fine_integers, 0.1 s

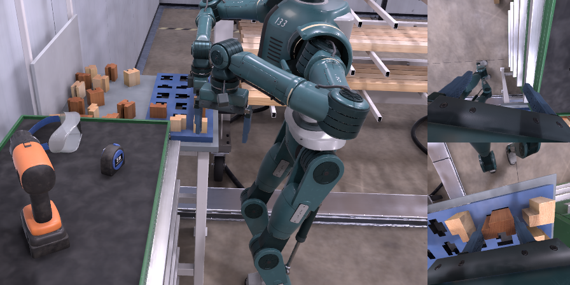R 334 -131 68, 1 0 -100, 6 100 0, 57. L 300 340 233, 0 0 -100, 94 -34 0, 110. Base. Camera 408 1358 825, -7 -85 -52, -100 6 4
33374,-13129,6842,982,31349,12,5746,30048,33994,23327,25743,17975,0,11000,0,0,0

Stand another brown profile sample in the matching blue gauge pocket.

33315,-13111,6451,1008,31337,37,5286,30062,33969,23332,25745,17973,0,11000,0,0,0
